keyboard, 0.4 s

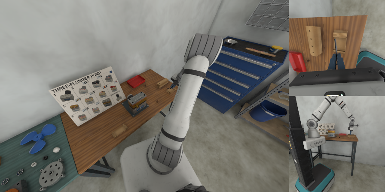R 253 604 641, -25 94 22, 70 34 -63, 4. Base. Head -20 49. Camera 1484, 0 75 66, 100 0 0

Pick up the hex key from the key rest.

> a73 r60 s37 k14 q7 l19 x4
